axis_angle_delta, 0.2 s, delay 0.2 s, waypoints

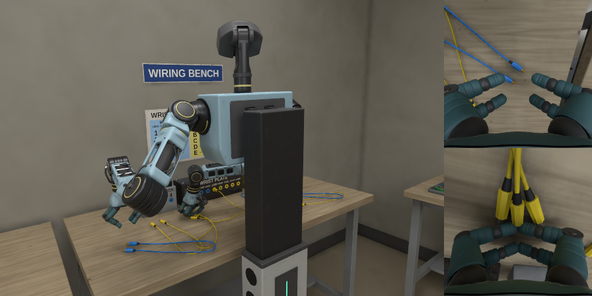R 396 54 -5, 21 5 -98, -24 97 0, 0, tips 18 -8 106, 19 8 106, -19 6 108, -19 -6 108. L 245 393 103, -8 0 -100, 0 100 0, 34, tips 19 25 110, 19 -25 110, -19 -25 110, -19 25 109. Base. Camera -791 663 574, 81 -55 -19, -56 -83 -3

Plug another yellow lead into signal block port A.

right position: 1.7 0.7 0.0; rotation: -0.19 -0.13 0.97 0.7; thumb: 0.0 0.0 0.1; index: 0.0 0.0 0.1; middle: 0.0 -0.3 -0.2; ring: 0.0 0.3 -0.2
left position: 0.1 0.0 0.0; rotation: -0.30 -0.80 -0.52 0.3; gripper: 3.4; thumb: 0.0 0.0 0.1; index: 0.0 -0.1 0.0; middle: 0.0 -0.1 0.0; ring: 0.0 0.0 0.1
base: 0.0 0.0 0.0
